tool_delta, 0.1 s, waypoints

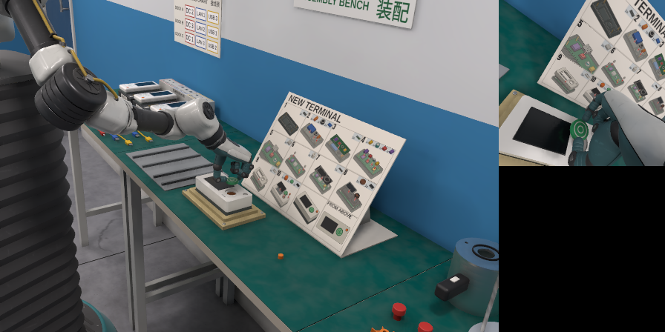R -14 551 1124, 1 100 0, 91 -1 41, 17, tips 17 24 107, 17 67 108, 6 44 63, -10 42 56, -22 42 51. Base. Camera 625, 2 41 91, 100 -5 0

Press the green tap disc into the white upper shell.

R480490512501500501485t500506497i502491497m500500500r500500500l500500500 B500500500
